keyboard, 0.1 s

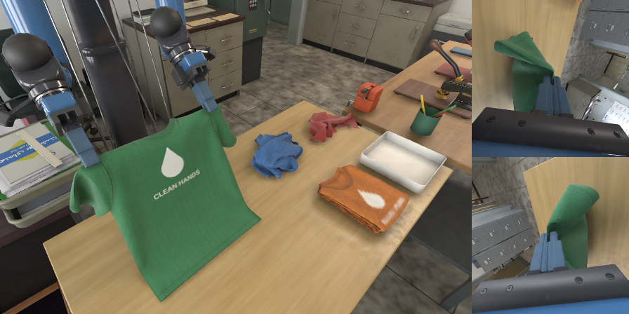R -278 352 386, 47 71 -52, -47 70 53, 3. L -61 350 578, 47 71 -53, 47 -71 -53, 3. Base. Camera 650, 0 66 75, 100 0 0

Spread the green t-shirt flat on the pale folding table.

R> r9 x1 L> r10 x2
